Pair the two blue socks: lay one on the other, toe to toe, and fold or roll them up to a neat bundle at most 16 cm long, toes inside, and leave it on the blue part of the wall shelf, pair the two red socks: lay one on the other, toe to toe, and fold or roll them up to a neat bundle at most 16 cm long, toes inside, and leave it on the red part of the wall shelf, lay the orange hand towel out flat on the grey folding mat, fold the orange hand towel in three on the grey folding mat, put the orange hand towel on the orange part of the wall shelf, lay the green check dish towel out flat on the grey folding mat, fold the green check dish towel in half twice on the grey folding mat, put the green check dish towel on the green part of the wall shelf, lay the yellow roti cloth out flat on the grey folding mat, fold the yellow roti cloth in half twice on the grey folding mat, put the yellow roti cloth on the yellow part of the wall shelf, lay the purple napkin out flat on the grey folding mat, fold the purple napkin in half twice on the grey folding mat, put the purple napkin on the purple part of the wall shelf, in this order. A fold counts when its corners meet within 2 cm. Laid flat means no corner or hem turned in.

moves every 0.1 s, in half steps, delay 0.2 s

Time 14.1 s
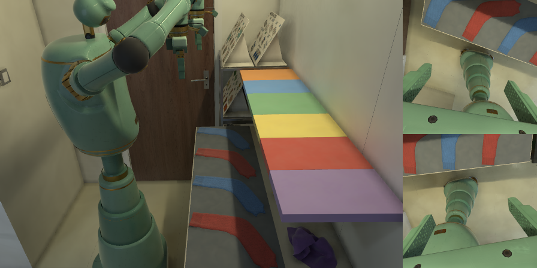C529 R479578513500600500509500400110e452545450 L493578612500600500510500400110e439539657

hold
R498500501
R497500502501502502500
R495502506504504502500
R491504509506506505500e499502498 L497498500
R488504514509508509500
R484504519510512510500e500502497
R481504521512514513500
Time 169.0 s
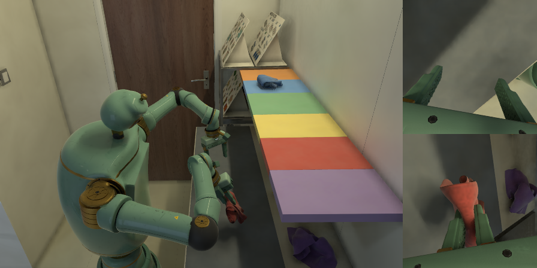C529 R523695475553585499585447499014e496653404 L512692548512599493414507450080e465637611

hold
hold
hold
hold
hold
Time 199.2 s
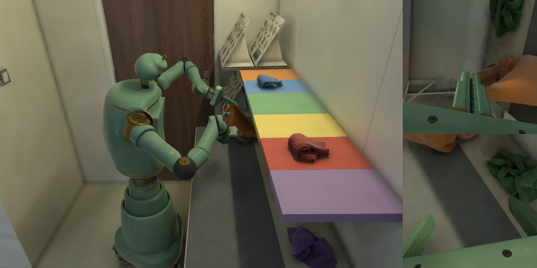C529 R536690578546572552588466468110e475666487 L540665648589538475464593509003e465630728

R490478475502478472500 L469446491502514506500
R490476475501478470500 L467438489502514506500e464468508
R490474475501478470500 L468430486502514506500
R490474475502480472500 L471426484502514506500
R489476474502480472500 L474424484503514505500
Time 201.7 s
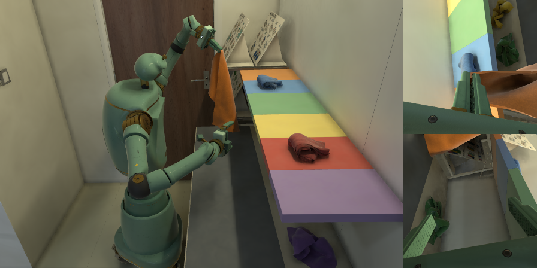C529 R529664552552509585505400507110e438669469 L522588634568553450457585531003e459601716

hold
hold
hold
hold
hold
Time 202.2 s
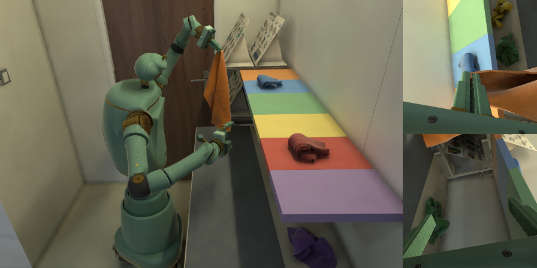C529 R529664552552509585505400507110e438669469 L522588634568553450457585531003e459601716

hold
hold
hold
hold
hold
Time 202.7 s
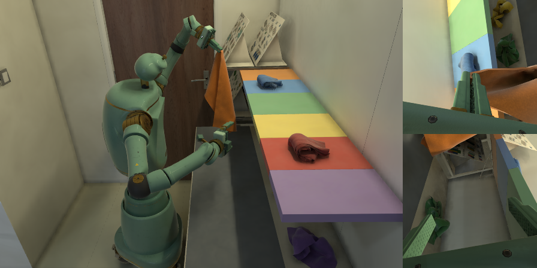C529 R529664552552509585505400507110e438669469 L522588634568553450457585531003e459601716

hold
hold
hold
hold
hold
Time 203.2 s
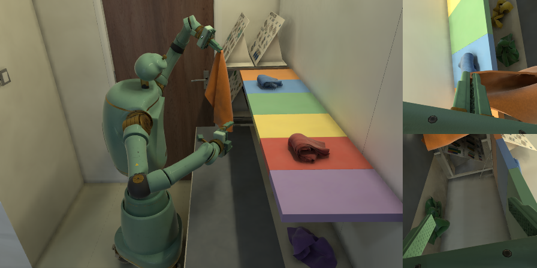C529 R529664552552509585505400507110e438669469 L522588634568553450457585531003e459601716

hold
hold
hold
hold
hold
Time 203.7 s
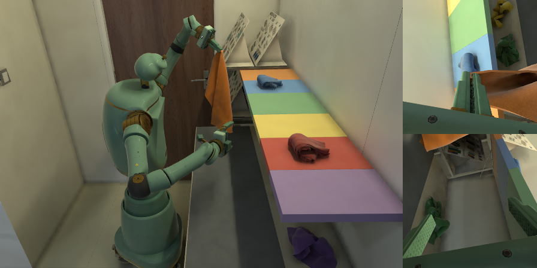C529 R529664552552509585505400507110e438669469 L522588634568553450457585531003e459601716

hold
hold
hold
hold
hold
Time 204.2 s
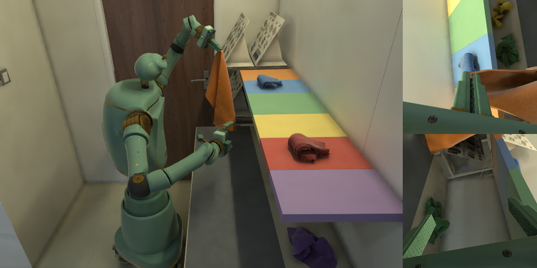C529 R529664552552509585505400507110e438669469 L522588634568553450457585531003e459601716

hold
hold
hold
hold
hold
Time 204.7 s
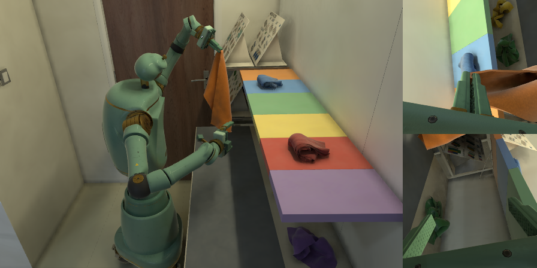C529 R529664552552509585505400507110e438669469 L522588634568553450457585531003e459601716

hold
hold
hold
hold
hold
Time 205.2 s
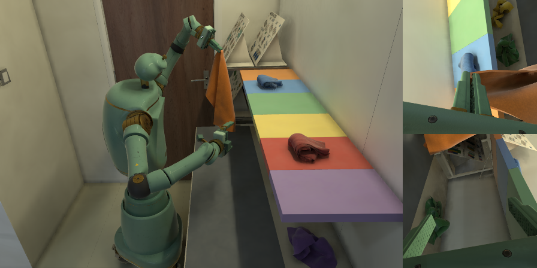C529 R529664552552509585505400507110e438669469 L522588634568553450457585531003e459601716

hold
hold
hold
hold
hold
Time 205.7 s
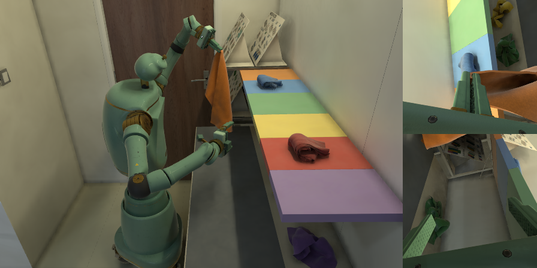C529 R529664552552509585505400507110e438669469 L522588634568553450457585531003e459601716

hold
hold
hold
hold
hold
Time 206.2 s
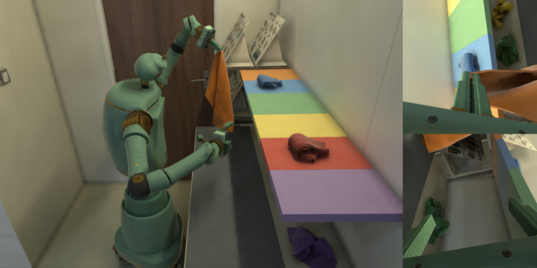C529 R529664552552509585505400507110e438669469 L522588634568553450457585531003e459601716

hold
hold
hold
hold
hold
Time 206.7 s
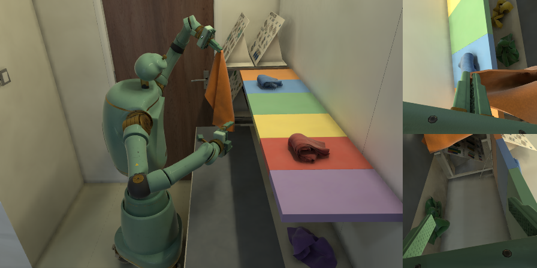C529 R529664552552509585505400507110e438669469 L522588634568553450457585531003e459601716

hold
hold
hold
hold
hold
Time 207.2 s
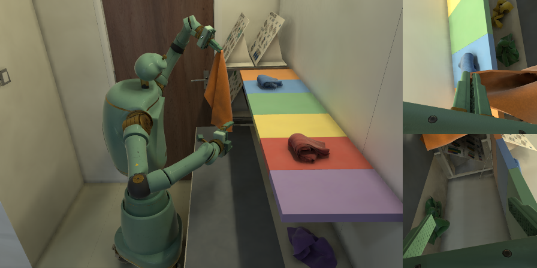C529 R529664552552509585505400507110e438669469 L522588634568553450457585531003e459601716

hold
hold
hold
hold
hold
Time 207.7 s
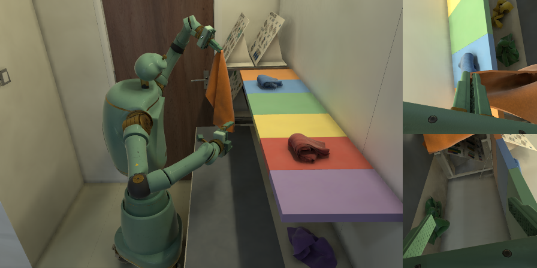C529 R529664552552509585505400507110e438669469 L522588634568553450457585531003e459601716

hold
hold
hold
hold
hold
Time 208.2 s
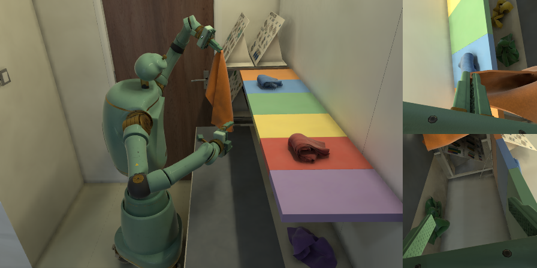C529 R529664552552509585505400507110e438669469 L522588634568553450457585531003e459601716

hold
hold
hold
hold
hold
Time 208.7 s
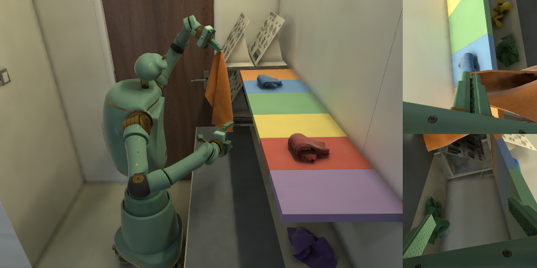C529 R529664552552509585505400507110e438669469 L522588634568553450457585531003e459601716

hold
hold
hold
hold
hold
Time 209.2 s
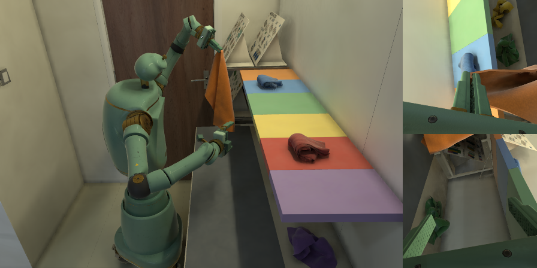C529 R529664552552509585505400507110e438669469 L522588634568553450457585531003e459601716

hold
hold
hold
hold
hold
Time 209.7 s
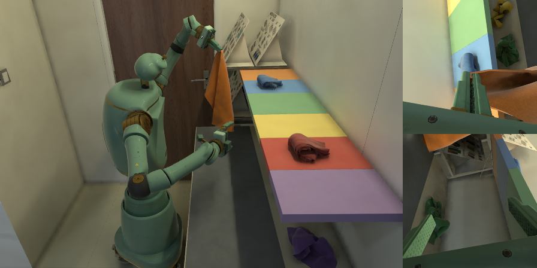C529 R529664552552509585505400507110e438669469 L522588634568553450457585531003e459601716

hold
hold
hold
hold
hold
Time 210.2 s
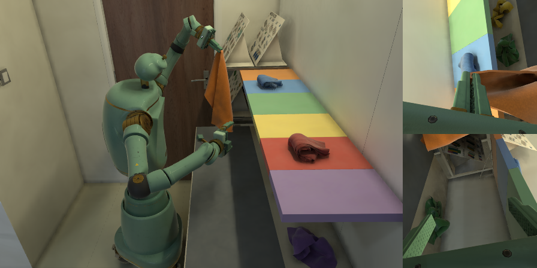C529 R529664552552509585505400507110e438669469 L522588634568553450457585531003e459601716

hold
hold
hold
hold
hold
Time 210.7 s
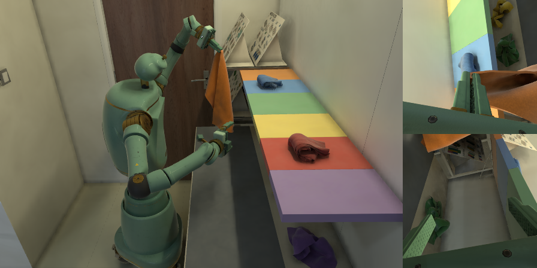C529 R529664552552509585505400507110e438669469 L522588634568553450457585531003e459601716

hold
hold
hold
hold
hold
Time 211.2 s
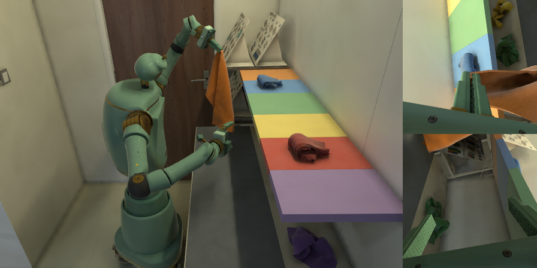C529 R529664552552509585505400507110e438669469 L522588634568553450457585531003e459601716

hold
hold
hold
hold
hold
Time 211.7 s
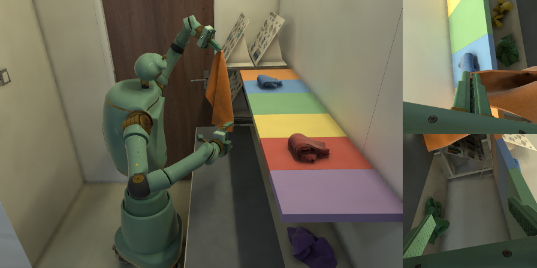C529 R529664552552509585505400507110e438669469 L522588634568553450457585531003e459601716

hold
hold
hold
hold
hold
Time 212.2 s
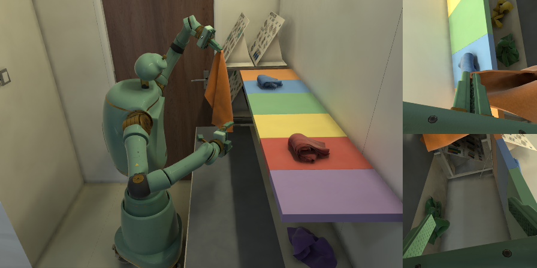C529 R529664552552509585505400507110e438669469 L522588634568553450457585531003e459601716

hold
hold
hold
hold
hold
